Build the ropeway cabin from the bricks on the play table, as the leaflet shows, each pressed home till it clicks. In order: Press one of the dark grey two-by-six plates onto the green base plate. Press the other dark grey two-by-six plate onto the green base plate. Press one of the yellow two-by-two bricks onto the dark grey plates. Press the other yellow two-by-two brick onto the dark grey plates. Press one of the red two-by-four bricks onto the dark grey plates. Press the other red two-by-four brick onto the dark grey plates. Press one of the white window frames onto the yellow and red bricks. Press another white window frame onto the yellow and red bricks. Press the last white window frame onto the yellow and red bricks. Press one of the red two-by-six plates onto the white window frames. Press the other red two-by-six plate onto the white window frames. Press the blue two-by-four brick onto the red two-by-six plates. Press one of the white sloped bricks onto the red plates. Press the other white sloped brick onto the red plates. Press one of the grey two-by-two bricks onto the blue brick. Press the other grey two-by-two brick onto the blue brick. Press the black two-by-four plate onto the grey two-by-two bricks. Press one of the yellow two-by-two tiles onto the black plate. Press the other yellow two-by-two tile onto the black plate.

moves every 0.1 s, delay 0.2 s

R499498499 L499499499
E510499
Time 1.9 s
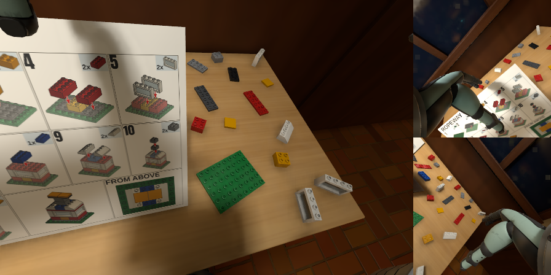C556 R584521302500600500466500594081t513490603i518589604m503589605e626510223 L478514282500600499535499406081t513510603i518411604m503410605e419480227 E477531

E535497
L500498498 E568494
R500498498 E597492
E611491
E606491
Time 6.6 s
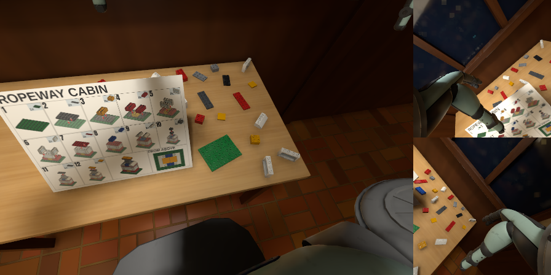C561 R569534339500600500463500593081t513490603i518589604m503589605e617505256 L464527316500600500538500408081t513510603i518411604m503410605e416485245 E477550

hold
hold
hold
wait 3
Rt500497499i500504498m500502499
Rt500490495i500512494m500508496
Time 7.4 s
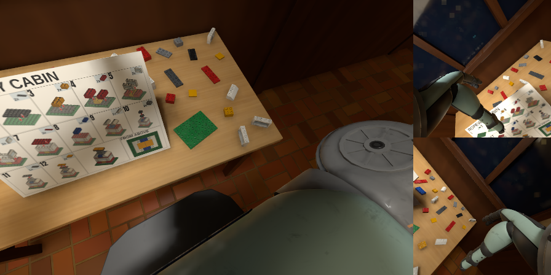C565 R555533348500600500451500587081t513490603i518589604m503589605e613504272 L453526312500600500550500413081t513510603i518411604m503410605e414484235 E470555

Rt499484490i500516490m500512492
Rt499483489i500519487m500518488
Rt498488490i500514489
Rm500510493
Ri500504494
Rt500499498i500502497
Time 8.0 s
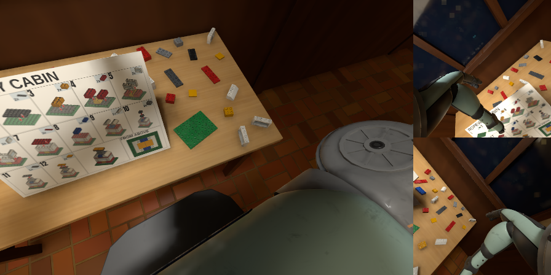C565 R555533348500600500451500587081t512472593i518607595m503607594e613504272 L453526312500600500550500413081t513510603i518411604m503410605e414484235 E470555

R499499498t502502502i500493505m500495503
R496502499t502504504i500495504m500494504
R492507502i500495504m500494504e501506512
R486515505500499500500t501503503i500496503m500495504
R480523507t500502502m500496503e500511525
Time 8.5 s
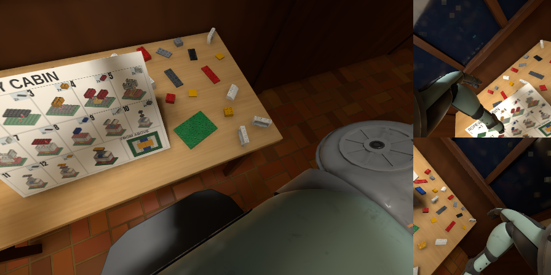C565 R554534348500600500451500587081t512471591i518605594m503607594e612504273 L453526312500600500550500413081t513510603i518411604m503410605e414484235 E470555

R475529509500498500500t500502501i500497502
R472532511t500503502
R471532511501498500500t500501500i500498501
R471532512501498500500t500507504i500493503m500496501
R470533512501498500500t500501501i501500500m500500501
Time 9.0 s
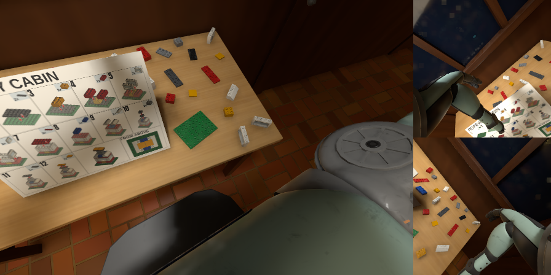C565 R543548354500600499449501586081t513475595i518601597m503602598e612510287 L453526312500600500550500413081t513510603i518411604m503410605e414484235 E470555

R470533512t500506503i500497502m500498501
R470534513500498501500t500499499i500504498m500502499
R470535513m500501499
R470535513501498500500
R471534513
